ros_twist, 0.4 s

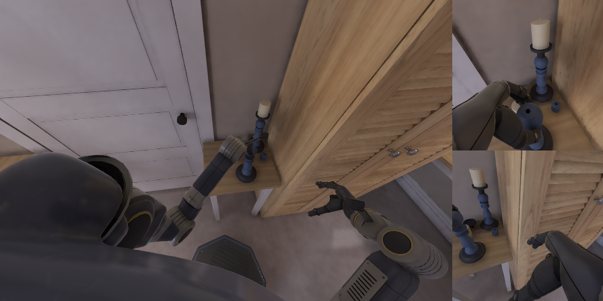R 382 -188 983, 9 49 -87, 98 -18 0, 96, tips 15 -12 123, 23 106 124, 6 106 125, -10 40 66, -22 39 60. L 522 83 944, 25 -41 -88, -85 -53 1, 45, tips 15 -16 124, 24 -76 125, 7 -76 125, -10 -42 56, -22 -41 51. Base. Camera 101 28 1496, 55 23 -80, 39 -92 0

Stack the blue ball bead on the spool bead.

right_twist: {linear: {x: 0.000, y: 0.000, z: 0.000}, angular: {x: 0.00, y: 0.00, z: 0.00}}
right_gripper: {position: 0.096}
right_thumb: {thumb_x: 0.000, thumb_y: 0.000, thumb_z: 0.000}
right_index: {index_x: 0.000, index_y: 0.000, index_z: 0.000}
right_middle: {middle_x: 0.000, middle_y: 0.000, middle_z: 0.000}
right_ring: {ring_x: 0.000, ring_y: 0.000, ring_z: 0.000}
right_little: {little_x: 0.000, little_y: 0.000, little_z: 0.000}
left_twist: {linear: {x: -0.003, y: 0.000, z: -0.052}, angular: {x: 0.00, y: 0.00, z: 0.00}}
left_gripper: {position: 0.030}
left_thumb: {thumb_x: 0.000, thumb_y: 0.000, thumb_z: 0.000}
left_index: {index_x: 0.000, index_y: 0.000, index_z: 0.000}
left_middle: {middle_x: 0.000, middle_y: 0.000, middle_z: 0.000}
left_ring: {ring_x: 0.000, ring_y: 0.000, ring_z: 0.000}
left_little: {little_x: 0.000, little_y: 0.000, little_z: 0.000}
cmd_vel: {linear: {x: 0.000, y: 0.000}, angular: {z: 0.000}}
